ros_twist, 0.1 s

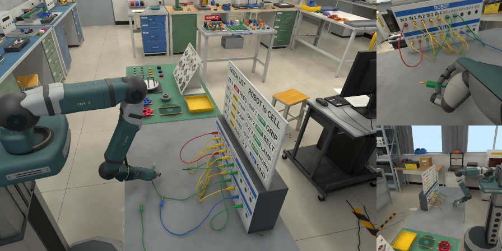R 444 88 41, 44 61 -67, 78 -62 -6, 2, tips 18 34 106, 18 57 108, 7 44 63. Base. Camera 333 -722 889, 27 77 -58, 95 -32 1

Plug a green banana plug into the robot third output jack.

twist: {linear: {x: 0.002, y: -0.001, z: 0.032}, angular: {x: 0.06, y: -0.03, z: -0.06}}
gripper: {position: 0.000}
thumb: {thumb_x: 0.000, thumb_y: 0.000, thumb_z: 0.000}
index: {index_x: 0.000, index_y: 0.010, index_z: 0.009}
middle: {middle_x: 0.000, middle_y: 0.000, middle_z: 0.000}
cmd_vel: {linear: {x: 0.000, y: 0.000}, angular: {z: 0.00}}
